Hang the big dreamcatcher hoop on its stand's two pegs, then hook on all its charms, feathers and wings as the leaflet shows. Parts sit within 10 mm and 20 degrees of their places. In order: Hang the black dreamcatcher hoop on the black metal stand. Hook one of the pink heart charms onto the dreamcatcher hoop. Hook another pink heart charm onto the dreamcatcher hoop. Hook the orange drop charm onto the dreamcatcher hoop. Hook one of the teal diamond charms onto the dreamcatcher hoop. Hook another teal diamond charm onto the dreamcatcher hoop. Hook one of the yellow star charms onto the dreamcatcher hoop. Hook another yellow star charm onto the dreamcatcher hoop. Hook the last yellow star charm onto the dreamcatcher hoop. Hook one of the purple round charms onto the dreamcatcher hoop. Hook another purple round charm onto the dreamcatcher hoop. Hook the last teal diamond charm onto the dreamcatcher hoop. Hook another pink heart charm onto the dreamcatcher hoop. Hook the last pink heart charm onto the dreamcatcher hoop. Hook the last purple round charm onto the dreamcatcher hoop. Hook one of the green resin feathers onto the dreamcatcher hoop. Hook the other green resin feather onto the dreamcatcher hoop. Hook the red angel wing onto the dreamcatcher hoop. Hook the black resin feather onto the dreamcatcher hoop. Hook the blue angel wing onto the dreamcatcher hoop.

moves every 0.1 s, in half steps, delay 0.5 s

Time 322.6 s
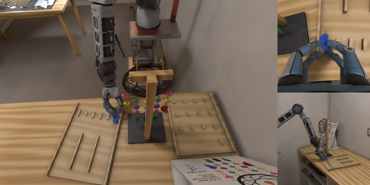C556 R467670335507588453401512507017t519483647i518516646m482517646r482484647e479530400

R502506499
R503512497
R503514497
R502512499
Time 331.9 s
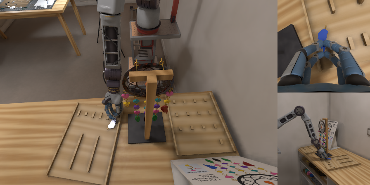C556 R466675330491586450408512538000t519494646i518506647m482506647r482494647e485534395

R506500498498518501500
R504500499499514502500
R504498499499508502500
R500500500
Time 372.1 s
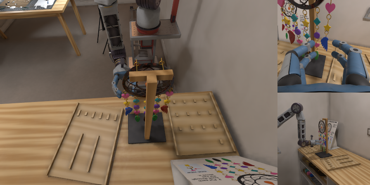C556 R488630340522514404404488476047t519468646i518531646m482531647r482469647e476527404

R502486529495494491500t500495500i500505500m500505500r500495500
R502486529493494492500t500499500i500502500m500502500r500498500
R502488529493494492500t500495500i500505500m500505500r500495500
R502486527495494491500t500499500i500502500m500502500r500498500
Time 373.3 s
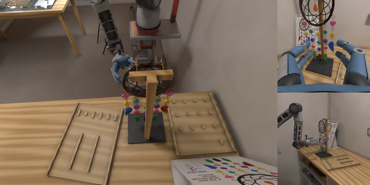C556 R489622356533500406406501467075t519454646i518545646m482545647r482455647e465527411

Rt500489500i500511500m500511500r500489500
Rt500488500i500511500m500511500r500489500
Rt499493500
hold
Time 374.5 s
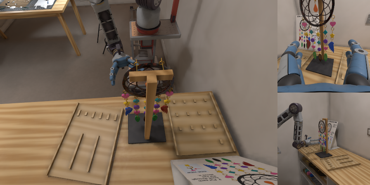C556 R489622356533500406406500467126t518426647i518574646m482574647r482426647e465527411

hold
hold
hold
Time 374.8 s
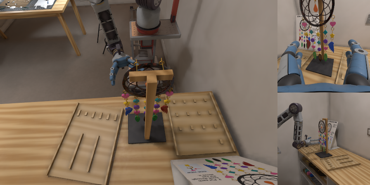C556 R489622356533500406406500467126t518426647i518574646m482574647r482426647e465527411

hold
hold
hold
hold
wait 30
done
